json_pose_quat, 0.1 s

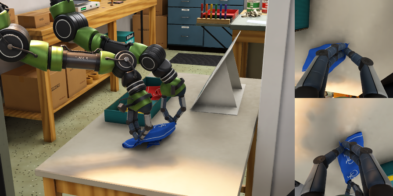R 566 12 57, -3 1 -100, -92 39 3, 0, tips 0 -8 146, 12 5 147, -12 4 147. L 626 191 52, 1 -3 -100, 96 29 0, 0, tips 0 7 147, 12 -4 147, -12 -5 148. Base. Camera 1007 -1136 621, -32 89 -34, 94 33 -1
{"right": {"position": [0.566, 0.012, 0.057], "rotation": [0.008, 0.553, -0.833, -0.011], "gripper": 0.000, "thumb": [0.000, -0.008, 0.146], "index": [0.012, 0.005, 0.147], "middle": [-0.012, 0.004, 0.147]}, "left": {"position": [0.626, 0.191, 0.052], "rotation": [0.012, 0.596, 0.803, -0.011], "gripper": 0.000, "thumb": [0.000, 0.007, 0.147], "index": [0.012, -0.004, 0.147], "middle": [-0.012, -0.005, 0.148]}, "base": [0.000, 0.000, 0.000]}

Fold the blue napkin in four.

{"right": {"position": [0.566, 0.013, 0.057], "thumb": [0.000, 0.001, 0.142], "index": [0.012, -0.003, 0.144], "middle": [-0.012, -0.002, 0.144]}, "left": {"position": [0.627, 0.191, 0.052], "thumb": [0.000, -0.003, 0.142], "index": [0.012, 0.003, 0.144], "middle": [-0.012, 0.003, 0.144]}}
